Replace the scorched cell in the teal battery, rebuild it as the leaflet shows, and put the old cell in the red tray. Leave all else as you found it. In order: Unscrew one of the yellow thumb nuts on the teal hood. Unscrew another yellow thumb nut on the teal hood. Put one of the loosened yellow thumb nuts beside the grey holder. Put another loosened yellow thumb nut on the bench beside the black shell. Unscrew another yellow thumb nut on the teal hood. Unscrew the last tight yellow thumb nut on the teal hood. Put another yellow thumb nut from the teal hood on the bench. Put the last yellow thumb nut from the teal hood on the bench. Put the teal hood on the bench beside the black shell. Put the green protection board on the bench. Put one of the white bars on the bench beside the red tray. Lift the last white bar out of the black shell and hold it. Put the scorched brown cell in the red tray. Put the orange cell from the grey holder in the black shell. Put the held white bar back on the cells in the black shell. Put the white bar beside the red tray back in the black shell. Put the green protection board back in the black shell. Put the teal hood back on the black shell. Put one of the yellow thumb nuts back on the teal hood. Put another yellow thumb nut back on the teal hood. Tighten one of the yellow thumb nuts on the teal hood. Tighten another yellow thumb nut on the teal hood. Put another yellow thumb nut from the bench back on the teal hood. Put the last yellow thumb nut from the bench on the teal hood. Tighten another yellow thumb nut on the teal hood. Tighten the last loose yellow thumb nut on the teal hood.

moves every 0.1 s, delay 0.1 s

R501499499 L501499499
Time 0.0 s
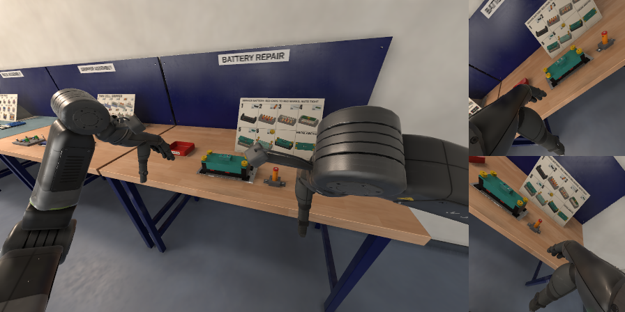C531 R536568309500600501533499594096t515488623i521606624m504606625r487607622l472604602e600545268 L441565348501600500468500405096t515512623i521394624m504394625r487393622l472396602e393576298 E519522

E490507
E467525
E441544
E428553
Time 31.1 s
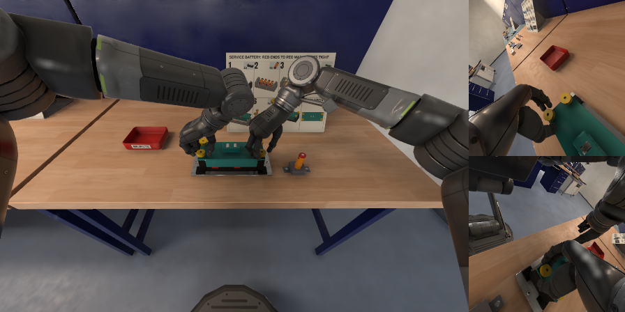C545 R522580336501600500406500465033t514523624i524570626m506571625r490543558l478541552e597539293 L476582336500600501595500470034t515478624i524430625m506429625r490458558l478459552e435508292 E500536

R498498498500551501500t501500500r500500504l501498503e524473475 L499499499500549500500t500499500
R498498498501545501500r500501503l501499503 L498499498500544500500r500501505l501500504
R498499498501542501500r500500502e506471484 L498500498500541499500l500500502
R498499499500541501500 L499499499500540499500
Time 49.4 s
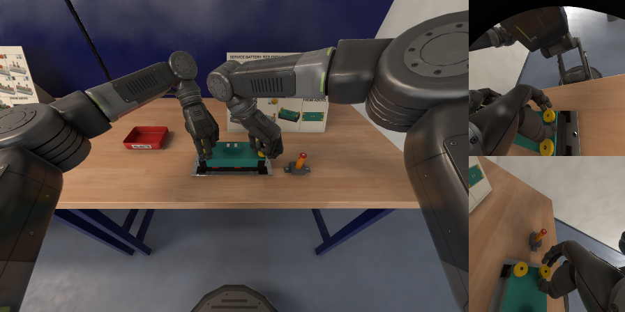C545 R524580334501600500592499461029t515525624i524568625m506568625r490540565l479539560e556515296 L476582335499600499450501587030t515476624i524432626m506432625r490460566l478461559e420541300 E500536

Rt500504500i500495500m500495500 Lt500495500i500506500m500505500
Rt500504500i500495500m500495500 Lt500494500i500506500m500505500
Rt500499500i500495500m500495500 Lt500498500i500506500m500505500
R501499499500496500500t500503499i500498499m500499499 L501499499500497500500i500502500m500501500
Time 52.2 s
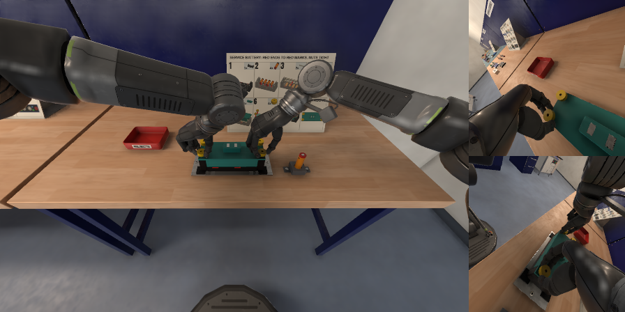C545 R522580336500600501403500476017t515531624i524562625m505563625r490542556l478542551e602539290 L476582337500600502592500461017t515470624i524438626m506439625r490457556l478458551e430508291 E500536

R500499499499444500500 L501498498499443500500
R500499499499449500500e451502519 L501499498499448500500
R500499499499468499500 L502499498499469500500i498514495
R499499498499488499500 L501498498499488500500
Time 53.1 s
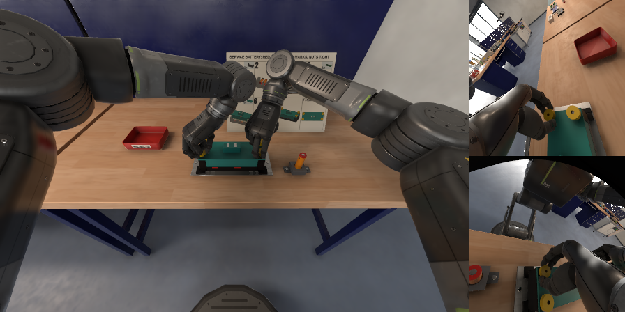C545 R522579335500600499450499414017t514531624i524562625m505563625r490542556l478542551e580541300 L476582336498600501592501539017t516470624i524438626m505439625r490457556l478458551e443515296 E500536

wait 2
Rt500513496i499493498m500493497r500501500 Lt501486496i498510497m500506498
Rt500504499i500498499m500498499r500501500 Lt500496499i499503499m500502499
Rt500499500i500501500m500501500r500499500 Lt500501500i500499500m500499500
R499499499500504500500t500499500i500502500m500502500r500499500 L501499499500504500500t500501500i500499500m500499500
R499499499500523500500t500499500i500502500m500502500 L500499499500523500500t500502500i500499500m500498500e496492496
R500499499500544500500t500499500i500503500m500503500 L500499500500544500500t500502500i500499500m500498500
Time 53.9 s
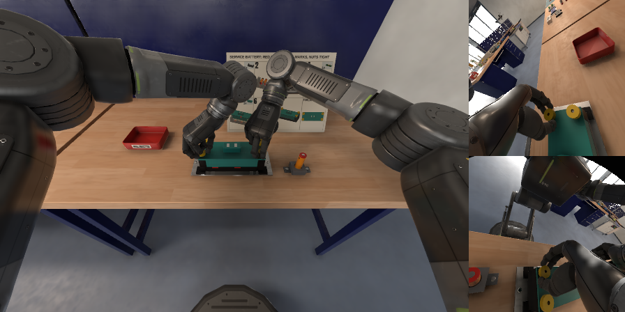C545 R521579335500600499445499417021t515528624i524563625m505564625r490542556l478542551e580541300 L476582336498600501594501533021t517471624i525435626m505437625r490457556l478458551e443515296 E500536

R501499498500555500500t500495500i499507500m500506500r500500502l500499501e550496478 L500498499500555500500t500506500i499493499m500493500r500501502l500501501
R501499498500556500500t501494500m500506500r500500504 L500499499500556500500t499506500m501492500r500502504l500501503e470488489
R500498499500556500500t500496500m501505500r500499503l501498505 L499498499500555500500t499504500r500502507l501502506
R499498499501556501500t500499500i500502500r500499506l500500504e534483473 L498498499500555500500i500499500m501497500l500501504e459493486
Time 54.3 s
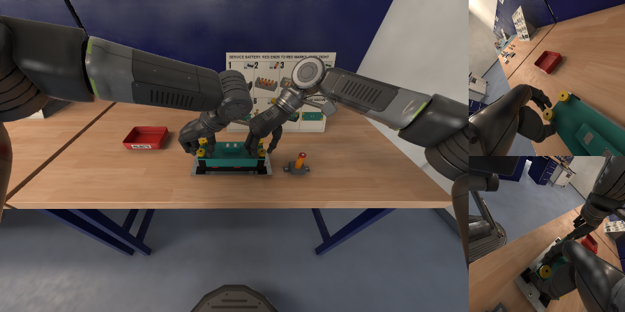C545 R521580336500600499402500479032t515523624i524570625m505570625r490542559l478541552e597539292 L476582336499600501590501457033t516477624i524429625m506429625r490459558l478459552e434509292 E500536

R498498498501550501500l500499503e523474476 L499499499500550500500m501500500
R499498499501546501500r500499504l500500502 L499499499500545500500m500501500r500500502l500500502
R500499499501543501500r500500502 L499499499500542499500r500500502e459508487
R500499499500541501500r500500502l500500502 L499499499500540499500r500500502
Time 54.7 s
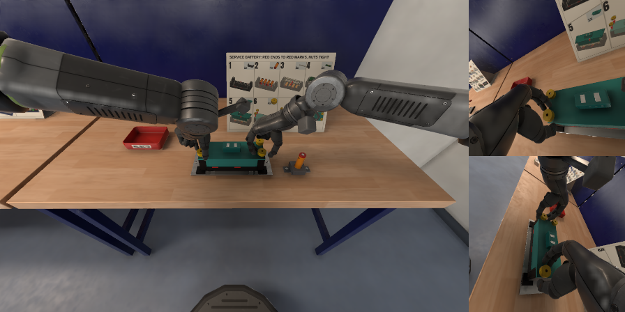C545 R522580337500600500413500549034t515523624i524571625m506572625r490540564l478540557e608529282 L477582336500600501540501408034t516478624i524429626m507429625r490459563l478460556e417508287 E500536

R500498499500540500500e490469493 L499499499500539500500r500500502l500500502
R499498500500540500500l500500502 L499499499500540500500
R499498500500542500500r500500501l501500501e481484506 L499499499500542500500e468519488
R499499499500545500500 L499500500499544500500l501500501
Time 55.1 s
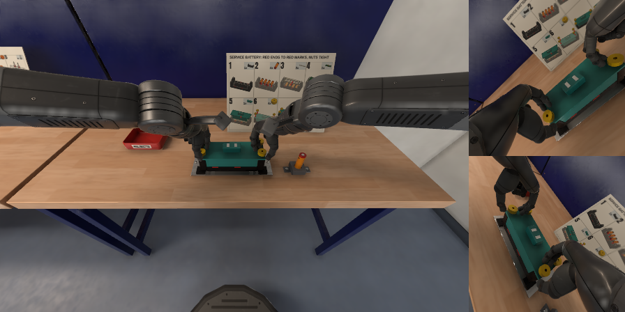C545 R523580337499600500454500589034t515523624i524571625m506572625r490540566l478540559e605517279 L478581336500600501481501402034t516478624i524429626m506429625r490459565l478460559e402514282 E500536

R499499499500544500500l501499501 L499500500499542499500
R499499500500542500500 L499499500500540499500l501501501
R499499499500540499500e462486513 L499499500500539499500
R500499499500541499500 L500499500500541500500
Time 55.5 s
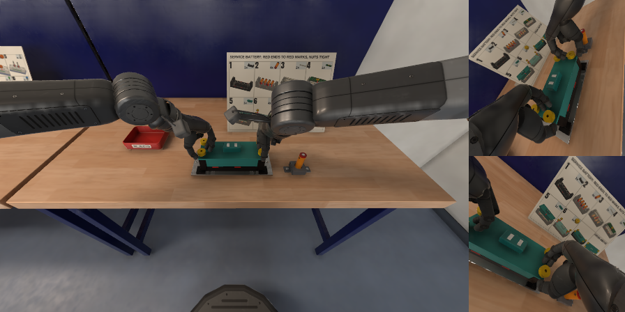C545 R524579336499600501515499599034t515523624i524571625m506572625r490540566l479539560e594511284 L477582336500600500428500431034t516478624i524429626m506429625r490459566l479461560e392523279 E500536

R500499499500542500500e459490511 L499500499500541500500
R500500498499544500500 L500500499500543500500
R500499498499549500500 L500499499500549500500
R500499499499552500500e456503512 L501499499500553500500
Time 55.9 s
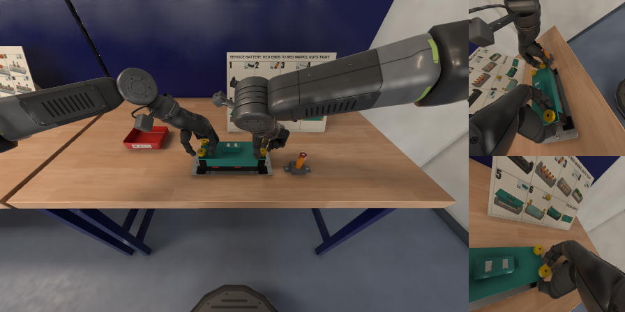C545 R524579336500600501570499571034t515523624i524571625m506572625r490540566l479539560e578507288 L477582335500600499401500485034t516478624i524429626m506429625r490459566l479461560e393534284 E500536

R500499499499555500500 L502499499500555500500
R500499498500556500500 L502499499500557501500e548506530
R501500497500557500500 L501500498500558501500
R501500498499551500500 L501499498500552501500
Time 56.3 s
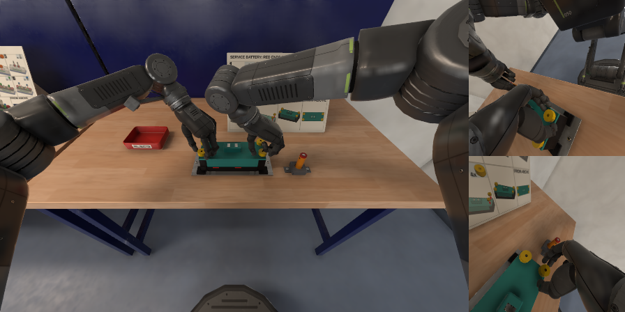C545 R524579334500600501600500498034t515523624i524571625m506572625r490540566l479539560e562510293 L477582335500600499421501562034t516478624i524429626m506429625r490459566l479461560e408540295 E500536

R501499499499531500500 L501499498500532501500e532498512
R500499499500511500500
hold
L500499498500500502500
